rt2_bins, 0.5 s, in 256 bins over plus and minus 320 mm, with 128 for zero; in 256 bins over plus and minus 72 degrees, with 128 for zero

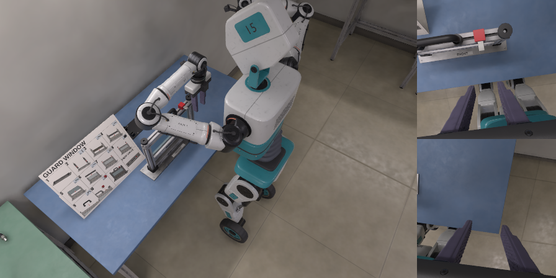R 361 -360 1103, 0 0 -100, 0 -100 0, 58. L 300 93 1088, 1 0 -100, -1 -100 0, 44. Base. Camera -267 805 2116, 34 -46 -82, -82 -58 -1

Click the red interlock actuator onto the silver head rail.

1 128 128 128 128 128 128 140 128 128 128 128 128 128 167 128 128 128
